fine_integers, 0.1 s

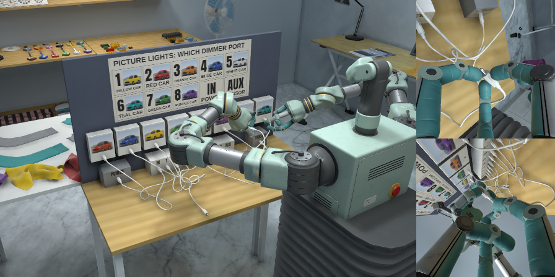R 503 -45 208, 45 78 -43, -87 28 -40, 31, tips 0 29 102, 18 10 146, -18 11 147. L 542 12 172, 20 -67 -71, 20 -68 70, 12, tips 0 16 132, 12 -7 132, -11 -7 132. Base. Camera -650 927 924, 76 -46 -47, -51 -86 0
50293,-4474,20785,-14012,14837,3733,3102,0,2853,10235,1821,1020,14624,-1824,1066,14674,54249,1213,17220,23428,3373,1403,1235,0,1572,13214,1165,-732,13168,-1075,-739,13188,0,0,0

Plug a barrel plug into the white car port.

51483,-2528,19759,-14063,14536,3674,3079,0,2855,10232,1809,1022,14629,-1813,1019,14668,54231,1215,17172,23432,3383,1385,836,0,1366,13037,1060,-531,13116,-1011,-606,13136,4,-1,1
